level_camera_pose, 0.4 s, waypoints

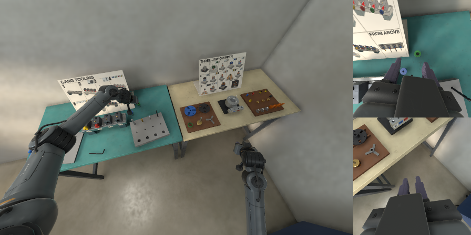R 380 690 216, 26 79 56, 95 -11 -29, 20. L -320 676 535, -14 85 51, 99 15 3, 58. Base. Head 15 60. Camera 1674, 0 86 51, 100 0 0
R595673304526579556595489471020 L420669384486585551599515503058 B500500500 E500500

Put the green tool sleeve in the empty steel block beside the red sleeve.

L422678396488586549597500524058
